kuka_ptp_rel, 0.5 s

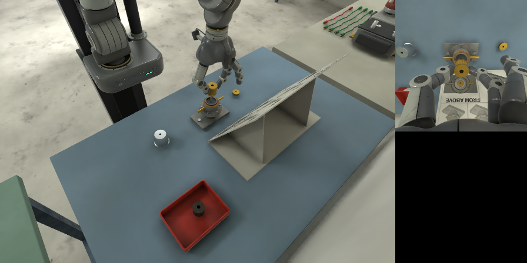R joints -5 7 23 114 -23 71 -80, 456 196 156, 0 0 -100, 0 100 0, 27, tips 0 -26 175, 30 95 176, 0 25 178, -30 95 176. Torso joints 668. Camera 878 -164 631, -49 35 -80, 57 82 1

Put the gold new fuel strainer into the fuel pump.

PTP_REL {A1 -0.01, A2 0.32, A3 -0.06, A4 0.70, A5 0.23, A6 -1.23, A7 0.48}
GRIP(12.3)
